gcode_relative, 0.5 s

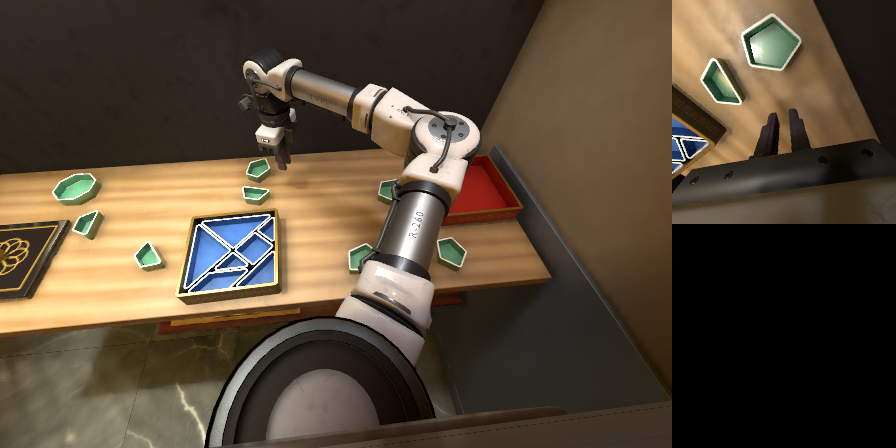R 797 67 70, 0 -1 -100, 91 -40 0, 15. Base. Head -6 54. Camera 243 -8 548, 59 -6 -81, -10 -99 0

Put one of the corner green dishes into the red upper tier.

G91 G1 X9.0 Y79.0 Z-11.1 A0.3 B0.3 C-4.0 S15.3
